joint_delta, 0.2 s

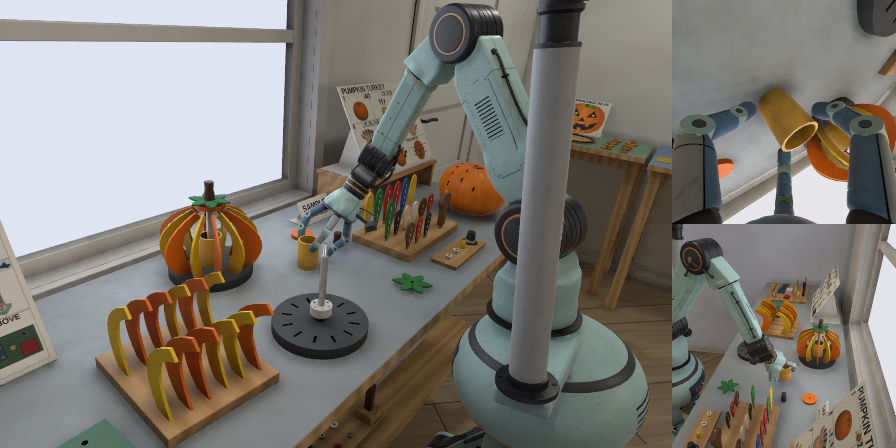R joints 14 22 122 68 40 -133, 446 27 56, 28 51 -82, 40 71 58, 71, tips 0 -44 147, 38 22 147, -38 22 147. Torso joints 260. Base. Camera -187 856 564, 53 -75 -40, -80 -60 8

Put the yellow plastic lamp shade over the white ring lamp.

R500505502508497489489t500505500i496497500m505497500 B500500500
